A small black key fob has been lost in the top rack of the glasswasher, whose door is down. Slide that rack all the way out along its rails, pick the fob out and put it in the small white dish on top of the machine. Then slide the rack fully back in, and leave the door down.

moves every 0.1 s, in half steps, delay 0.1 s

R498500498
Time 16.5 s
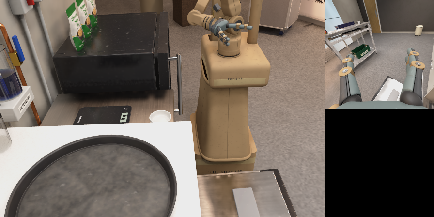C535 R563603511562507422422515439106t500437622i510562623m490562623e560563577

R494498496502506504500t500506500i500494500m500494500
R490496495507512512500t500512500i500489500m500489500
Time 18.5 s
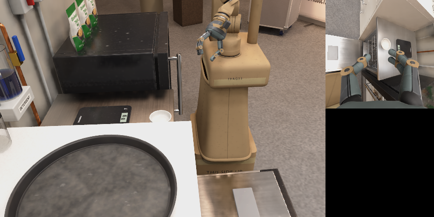C535 R531618496450568446419441500037t500474622i510525623m490525623e570562576

R461552481520518527500
R469542486515514521500
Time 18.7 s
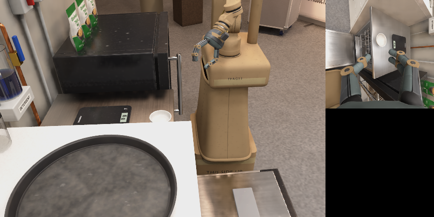C535 R527624494440566455425433501037t500474622i510525623m490525623e569564567

R481526493509508513500
R492510499502504506500
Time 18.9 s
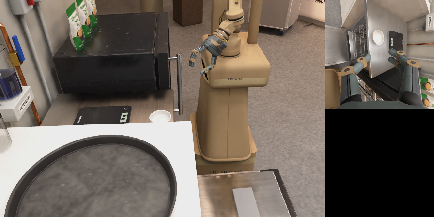C535 R524627493435565460429429500037t500474622i510525623m490525623e568566563

hold
hold
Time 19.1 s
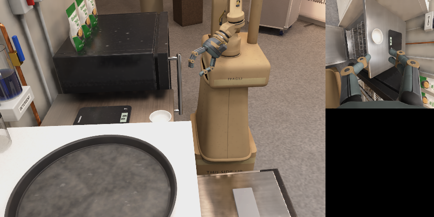C535 R524627493434564460430429501037t500474622i510525623m490525623e568566562

hold
hold
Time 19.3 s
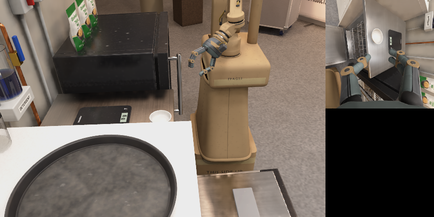C535 R524627493434564460430429501037t500474622i510525623m490525623e568566562

R498502498
R496502498
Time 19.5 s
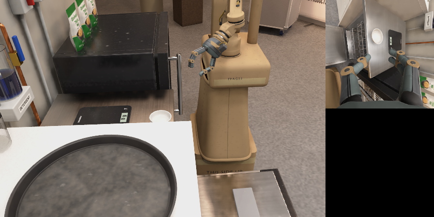C535 R524627493434564460430429501037t500474622i510525623m490525623e568566563

hold
hold
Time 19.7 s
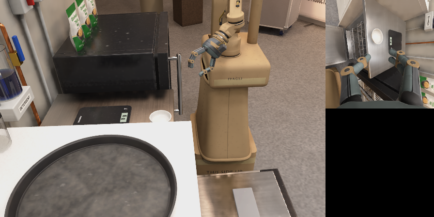C535 R524627493434564460430429501037t500474622i510525623m490525623e568566562

hold
R498504500
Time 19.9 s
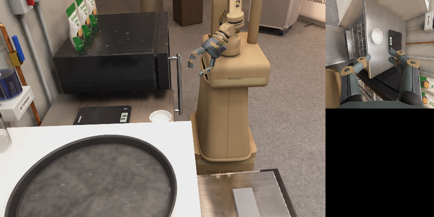C535 R524627493434564460430429501037t500474622i510525623m490525623e568566562

R498510500e500508500
R498518498e500518500
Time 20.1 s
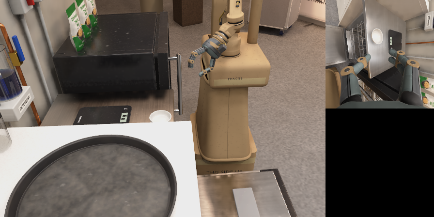C535 R524628493434564460430429501037t500474622i510525623m490525623e568567562

R498526498e500528500
R498532500e500534500
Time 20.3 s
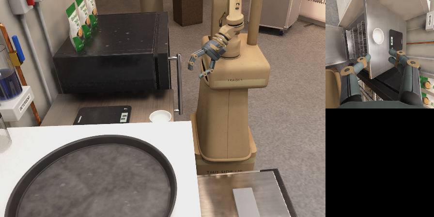C535 R524631493434564460430429501037t500474622i510525623m490525623e568570562

R498540500e500538500
R500548500e500542496
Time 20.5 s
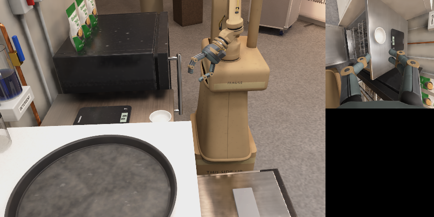C535 R524634493434564460430429501037t500474622i510525623m490525623e568572562

R500550500e500542496
R498544498e500542498
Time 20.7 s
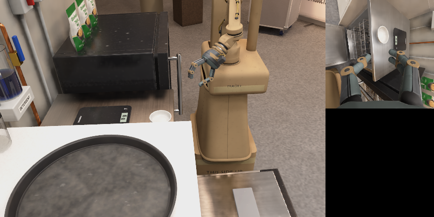C535 R524641493434564460430429501037t500474622i510525623m490525623e568578562

R498542498e500542498
R498542500e500540500
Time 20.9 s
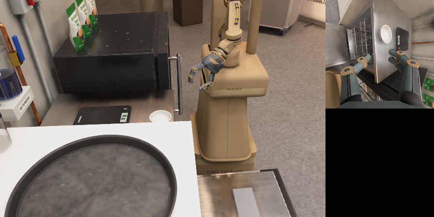C535 R524644493434564460430429501037t500474622i510525623m490525623e568581562

R498542500e500540500
R498540500e500540500
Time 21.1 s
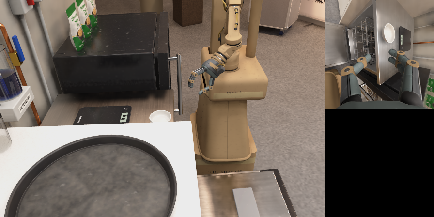C535 R524649493434564460430429501037t500474622i510525623m490525623e568585562

R500540498e500540500
R500538498e500540500
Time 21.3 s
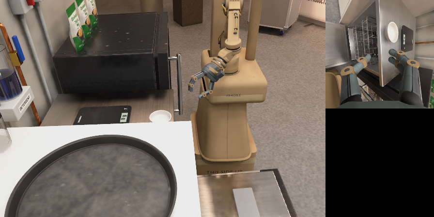C535 R524654493434564460430429501037t500474622i510525623m490525623e568590562

R498542500e500540500
R498542500e500540500
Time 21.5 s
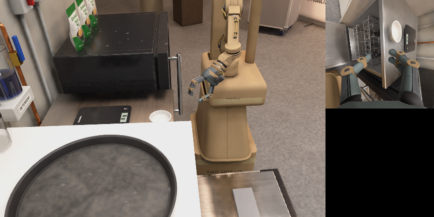C535 R524659493434564460430429501037t500474622i510525623m490525623e568596561

R498538500e500540500
R498540500e500540500
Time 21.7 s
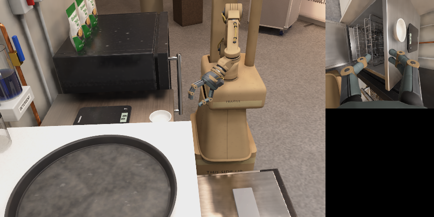C535 R524664493434564460430429501037t500474622i510525623m490525623e568601562

R498540498e500540500
R500538498e500540500
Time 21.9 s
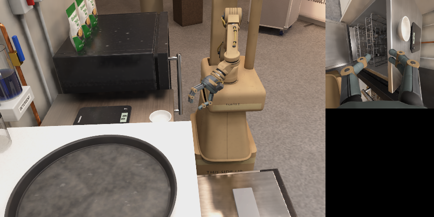C535 R524667493434564460430429501037t500474622i510525623m490525623e568603562

R500540500e500540500
R498540500e500540500
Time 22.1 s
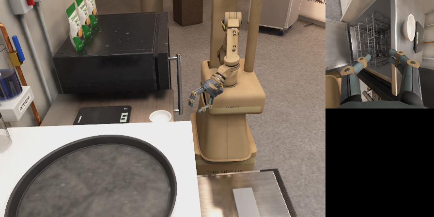C535 R524671493434564460430429501037t500474622i510525623m490525623e568608562

R498542500e500540500
R498542500e500540500
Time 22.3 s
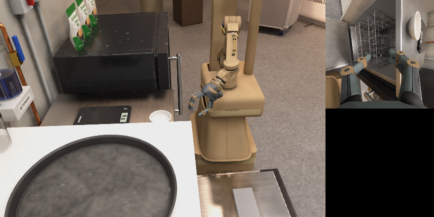C535 R524677493434564460430429501037t500474622i510525623m490525623e568614562

R498540498e500540500
R500540498e500540500
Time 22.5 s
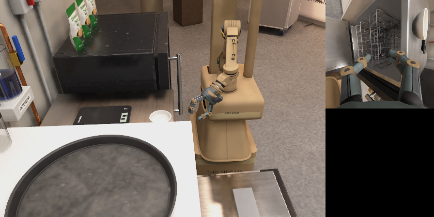C535 R524681493434564460430429501037t500474622i510525623m490525623e568619562

R500540500e500540500
R498540500e500540500
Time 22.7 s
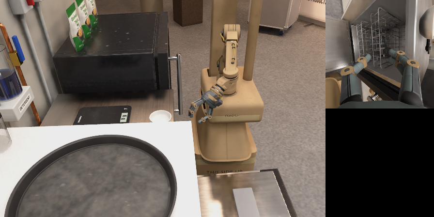C535 R524685493434564460430429501037t500474622i510525623m490525623e568621561

R498540500e500540500
R498540500e500540500
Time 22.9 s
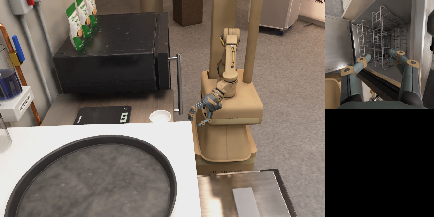C535 R524690493434564460430429501037t500474622i510525623m490525623e568628562

R500538500e500540500
R500536498e500540500
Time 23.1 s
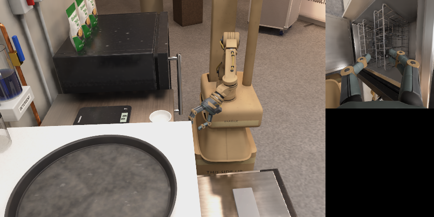C535 R524695493434564460430429501037t500474622i510525623m490525623e568632562

R498532498e500538502
R498524500e500532504
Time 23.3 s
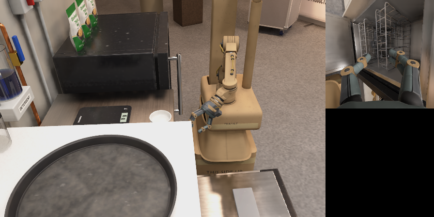C535 R524698493434564460430429501037t500474622i510525623m490525623e568636562

R500514500e500518502
Re500506500
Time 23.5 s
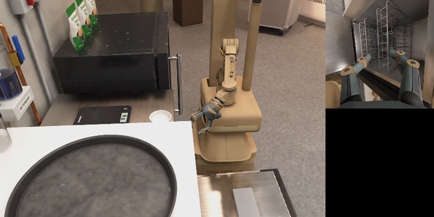C535 R524700493434564460430429501037t500474622i510525623m490525623e568638562

hold
hold
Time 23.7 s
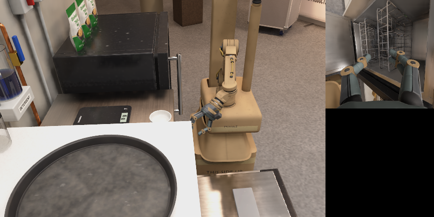C535 R524700493434564460430429501037t500474622i510525623m490525623e568639562

R478514494t500505500i500495500m500495500
R453526487
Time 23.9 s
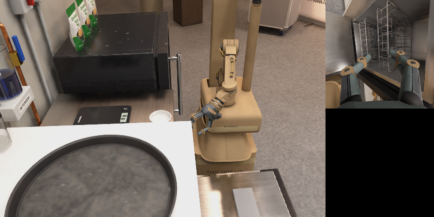C535 R522701493434564460430429501035t500475622i510524623m490524623e568639561

R435538480t500505500
R420546475i500499500m500499500
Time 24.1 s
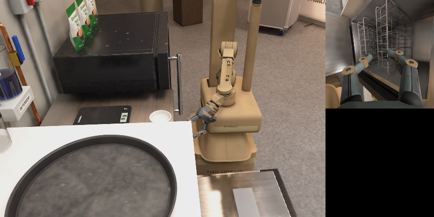C535 R515705491435564460430429501028t500478622i510521623m490521623e564641557

R410550474t500510497i500493498m500493498
R408552472500500500500t500502500i500499500m500499500
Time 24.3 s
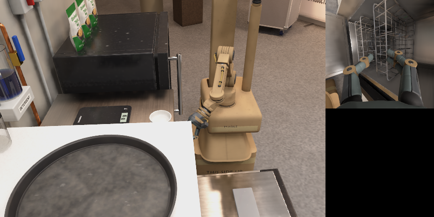C535 R508709488435564460430429501027t500479622i510521623m490521623e562643555

R412550474t500509497i500493498m500493498
R422546475t500496501i500501501m500501501
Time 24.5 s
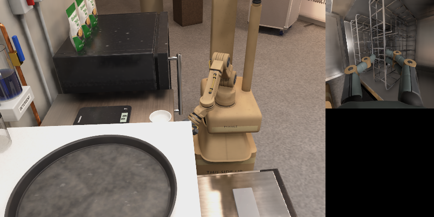C535 R496716485435565461429429501019t500484621i510517622m490517622e553652548

R436540476
R450536477t500495502
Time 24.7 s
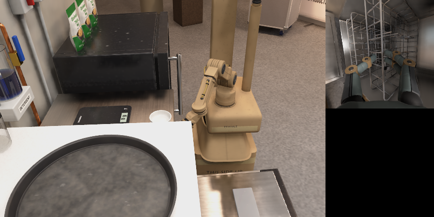C535 R488721483435565461429429501020t500483621i510517622m490517622e549658545

R460532479
R469526482
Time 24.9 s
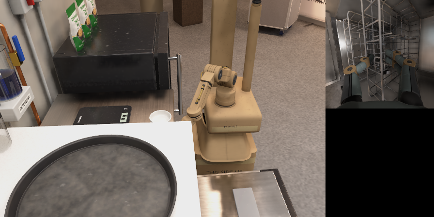C535 R485724481435565461429429501023t500481622i510518623m490518623e547660544

R481516489
hold
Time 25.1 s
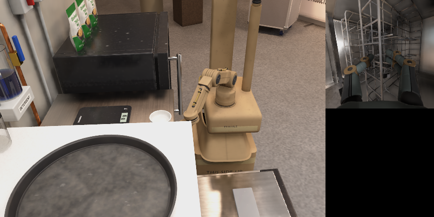C535 R482726479435565461429429501023t500481622i510518623m490518623e545665542

hold
hold
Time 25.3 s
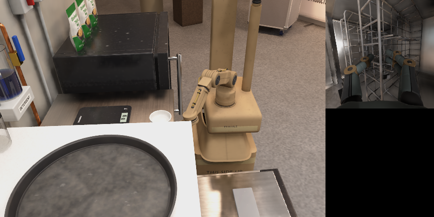C535 R482726479435564460429429501023t500481622i510518623m490518623e544666542

hold
hold
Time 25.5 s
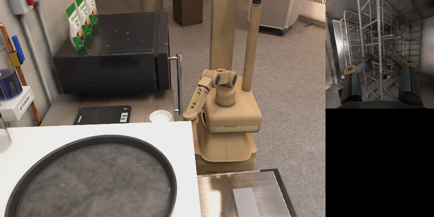C535 R482726479435564460430429501023t500481622i510518623m490518623e544666542

R500498498
hold
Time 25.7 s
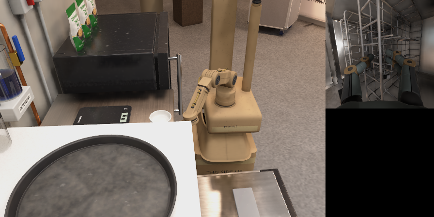C535 R482726479435564460430429501023t500481622i510518623m490518623e544666542

hold
hold
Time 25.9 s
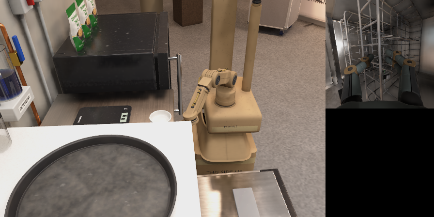C535 R482726479435564460430429501023t500481622i510518623m490518623e544666542

R498504500t500505500i500496500m500496500
R496506498
